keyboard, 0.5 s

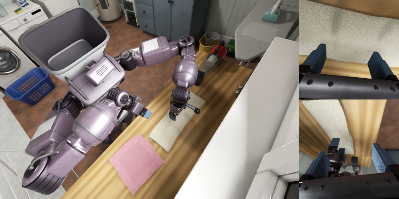R -109 628 366, 40 90 14, -72 22 66, 92. L 85 762 420, -1 100 0, -65 -1 -76, 92. Camera 820, -9 82 56, 99 11 0

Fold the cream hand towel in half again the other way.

L> f6
